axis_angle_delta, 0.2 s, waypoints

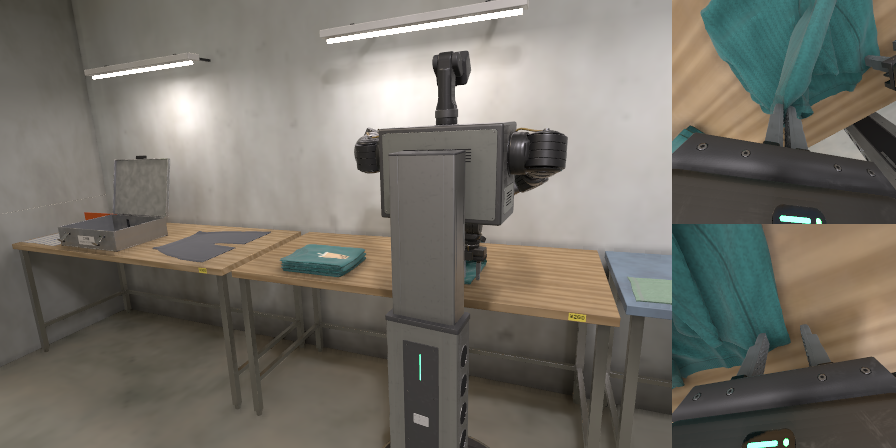R 431 27 30, 0 -1 -100, -2 -100 1, 45. L 490 239 171, 0 0 -100, -72 -69 0, 5. Base. Camera -1199 -413 646, 82 53 -23, 54 -84 -6

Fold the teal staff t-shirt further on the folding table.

right position: 0.0 0.5 -0.8; rotation: -0.88 0.03 0.48 0.1
left position: 0.0 0.0 0.0; rotation: -0.43 0.16 -0.89 0.1; gripper: 0.0
base: 0.0 0.0 0.0
